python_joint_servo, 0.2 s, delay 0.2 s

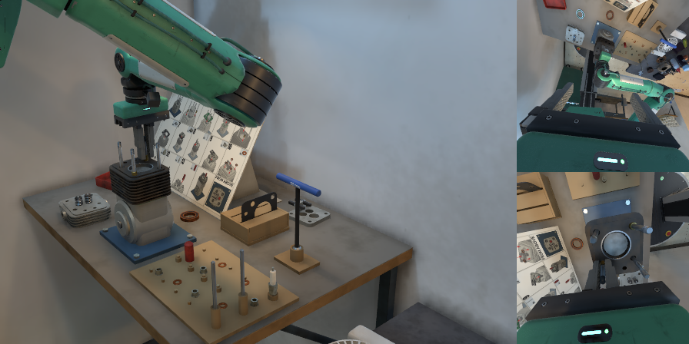R joints 48 31 -80 113 52 -92 2, 431 -78 187, 0 0 -100, -97 24 0, 10. L joints 112 -3 -119 50 -27 103 -135, 604 -61 558, -55 -7 -83, -1 -100 9, 110. Torso joints 821. Base. Camera -347 -987 610, 74 56 -38, 60 -80 -1
right.servo_j([0.834, 0.536, -1.396, 1.969, 0.904, -1.598, 0.034])
right.gripper.move(0.010)
left.servo_j([1.947, -0.061, -2.077, 0.880, -0.474, 1.795, -2.356])
left.gripper.move(0.110)
torso.move(0.821)
base.move(0.000, 0.000, 0.000)

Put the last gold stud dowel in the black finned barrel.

right.servo_j([0.828, 0.535, -1.400, 1.964, 0.897, -1.590, 0.032])
right.gripper.move(0.008)
left.servo_j([1.948, -0.060, -2.076, 0.882, -0.473, 1.794, -2.356])
